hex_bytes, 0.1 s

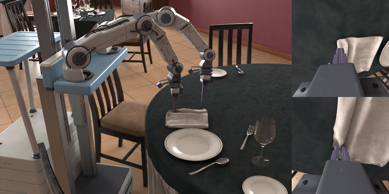R 125 823 1529, 0 100 0, 0 0 -100, 7. L 277 782 1550, -11 96 -27, 1 -27 -96, 0. Camera 839, -2 44 90, 100 4 0

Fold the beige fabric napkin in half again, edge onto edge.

7FD806800800800800ED4800800800800800800FFF
